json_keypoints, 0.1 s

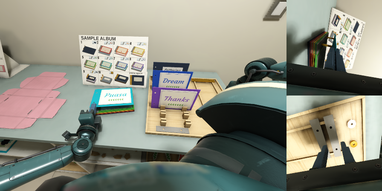R 140 -544 82, 0 0 -100, -75 66 0, 34. L 526 -68 64, 88 -46 -9, 6 -9 99, 1. Base. Head -36 44. Camera 96 -48 486, 58 -42 -70, -59 -81 0
{"right": {"points": [139.6, -544.2, 202.3, 160.4, -562.2, 82.3, 119.4, -526.6, 82.2]}, "left": {"points": [420.0, -12.2, 74.6, 526.3, -68.8, 74.4, 525.1, -66.9, 53.4]}, "base": [0.0, 0.0, 0.000], "head": [-0.627, 0.768]}

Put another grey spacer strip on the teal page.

{"right": {"points": [139.5, -544.4, 202.3, 160.3, -562.2, 82.4, 119.3, -526.6, 82.2]}, "left": {"points": [420.0, -13.3, 73.0, 526.3, -69.8, 72.0, 525.1, -68.2, 51.8]}, "base": [-0.3, -0.1, 0.000]}
